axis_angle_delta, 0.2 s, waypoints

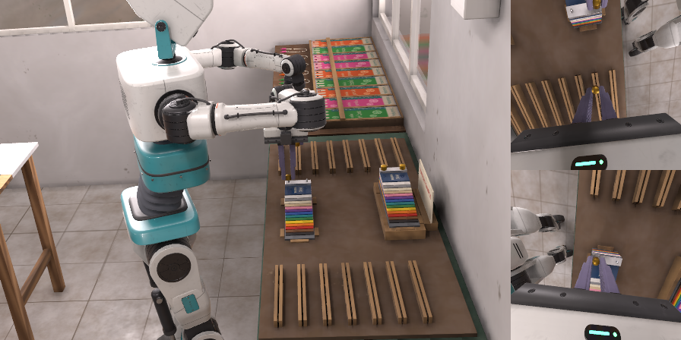R 380 -52 97, 0 0 -100, 94 -34 0, 17. L 471 113 125, 0 0 -100, -94 34 0, 17. Base. Camera -174 -1738 1039, 23 86 -46, 95 -29 -7

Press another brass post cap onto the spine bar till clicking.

right position: 0.0 0.0 -0.5; gripper: 0.0
left position: 0.0 0.0 0.0; gripper: 0.0
base: 0.0 0.0 0.0
